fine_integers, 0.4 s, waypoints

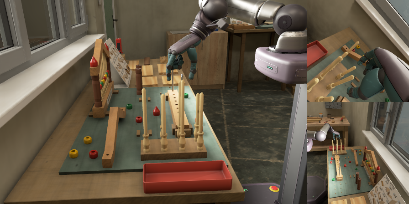R 473 138 277, 5 1 -100, 97 25 5, 40, tips 15 10 125, 15 87 126, 6 43 75, -10 40 66, -21 39 60. Base. Camera 583 987 510, -2 -94 -35, -100 3 -3
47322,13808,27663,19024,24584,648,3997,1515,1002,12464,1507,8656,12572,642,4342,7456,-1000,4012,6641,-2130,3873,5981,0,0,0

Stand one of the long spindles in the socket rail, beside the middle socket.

47315,13608,24063,18981,24601,829,2145,1514,2170,12463,1507,7298,12566,644,4340,7445,-1042,4015,6590,-2116,3873,5932,-5,-31,-1
